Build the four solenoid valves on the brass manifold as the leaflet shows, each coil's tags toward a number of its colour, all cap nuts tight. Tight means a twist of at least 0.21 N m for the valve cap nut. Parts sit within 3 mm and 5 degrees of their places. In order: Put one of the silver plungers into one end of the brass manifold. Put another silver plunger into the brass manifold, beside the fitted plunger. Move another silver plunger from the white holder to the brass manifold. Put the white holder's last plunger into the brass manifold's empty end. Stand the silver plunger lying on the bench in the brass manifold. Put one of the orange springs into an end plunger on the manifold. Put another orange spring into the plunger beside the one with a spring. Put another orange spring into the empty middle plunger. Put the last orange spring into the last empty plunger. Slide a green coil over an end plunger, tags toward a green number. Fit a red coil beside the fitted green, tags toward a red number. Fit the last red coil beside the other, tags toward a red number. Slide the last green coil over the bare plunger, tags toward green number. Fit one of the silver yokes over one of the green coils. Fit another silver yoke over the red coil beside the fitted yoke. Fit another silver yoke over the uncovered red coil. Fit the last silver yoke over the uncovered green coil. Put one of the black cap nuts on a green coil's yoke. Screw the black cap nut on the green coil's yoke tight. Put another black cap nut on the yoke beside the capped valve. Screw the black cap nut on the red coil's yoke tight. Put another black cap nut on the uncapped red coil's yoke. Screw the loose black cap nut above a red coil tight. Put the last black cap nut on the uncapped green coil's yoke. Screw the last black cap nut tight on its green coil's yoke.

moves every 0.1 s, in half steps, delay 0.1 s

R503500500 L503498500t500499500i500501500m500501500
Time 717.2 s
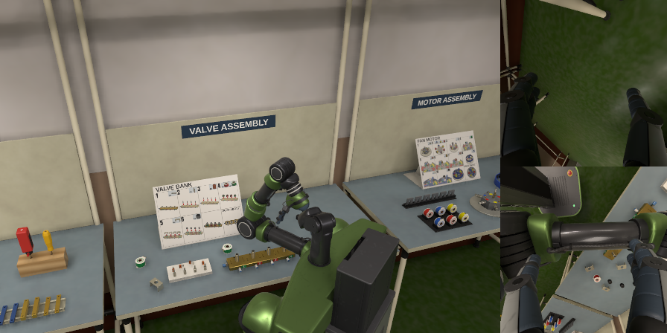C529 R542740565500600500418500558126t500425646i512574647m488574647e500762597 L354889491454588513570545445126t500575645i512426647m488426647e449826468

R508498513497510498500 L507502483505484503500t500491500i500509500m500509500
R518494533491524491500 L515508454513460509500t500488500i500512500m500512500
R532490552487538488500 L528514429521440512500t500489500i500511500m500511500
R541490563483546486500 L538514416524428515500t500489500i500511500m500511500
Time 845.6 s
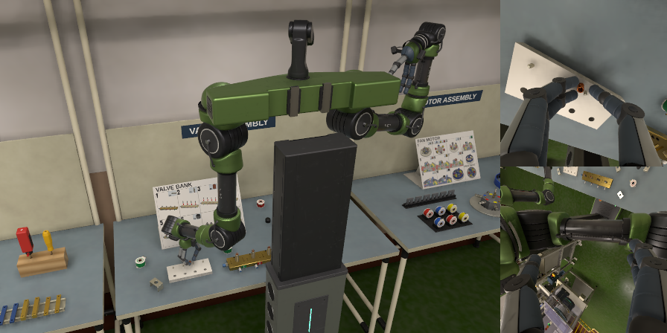C529 R630614611458585467562553558126t500425646i512574647m488574647e653661630 L430817604500600501573500568015t500517646i512485646m488485646e478728539

hold
hold
Lt500495500i500504500m500504500
hold
Lt500495500i500504500m500504500
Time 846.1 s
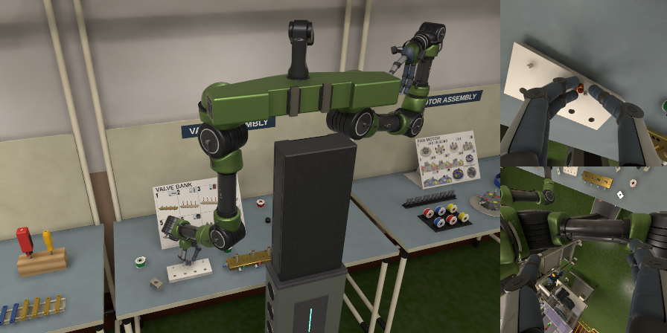C529 R630614611458585467562553558126t500425646i512574647m488574647e653661630 L430817604500600501573500568009t500514646i512487646m488487646e477728539

Lt500495500i500505500m500504500
Lt500495500m500504500
Lt500495500i500505500m500504500
Lt500498500i500505500m500504500
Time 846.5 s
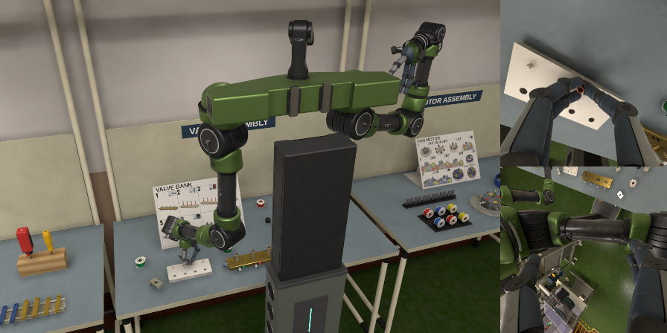C529 R630614611458585467562553558126t500425646i512574647m488574647e653661630 L430817604500600501573500568001t500509646i512491647m488490646e477728539

Lt500500499m500505500
Lt500497499i500501499m500501499
Lm500500499
hold
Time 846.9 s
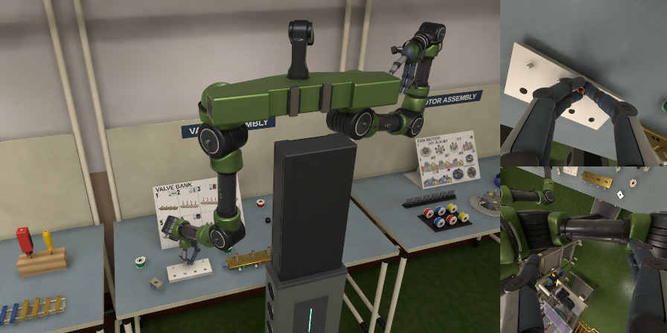C529 R630614611458585467562553558126t500425646i512574647m488574647e653661630 L430817604500600501573500568000t500509646i512493647m488492647e477728539

hold
L500488497
L501472496498500499500
L507446497498502499500
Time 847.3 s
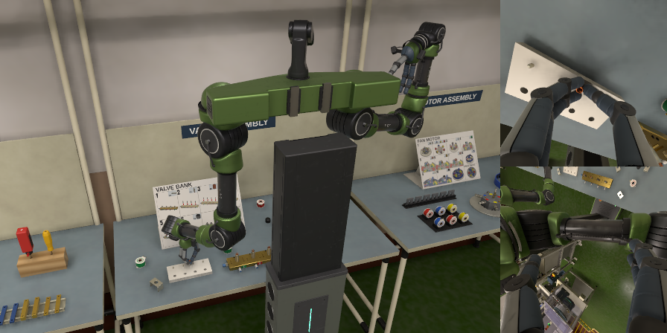C529 R630614611458585467562553558126t500425646i512574647m488574647e653661630 L430816604500600501573500568000t500507646i512492647m488490647e478728539

L519426501497506498500
L553418508497518498500
L587424516495532497500
L618446520493542495500
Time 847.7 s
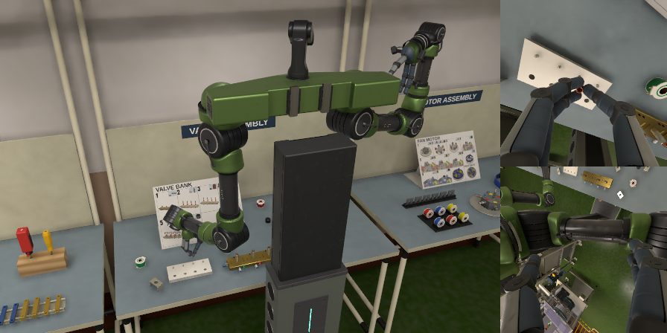C529 R630614611458585467562553558126t500425646i512574647m488574647e653661630 L438802605501600498579500561000t500507646i512492647m488490647e482728534

L633468521492548494500
L640486521490550493500
L641494522490552493500
L644496522492552494500
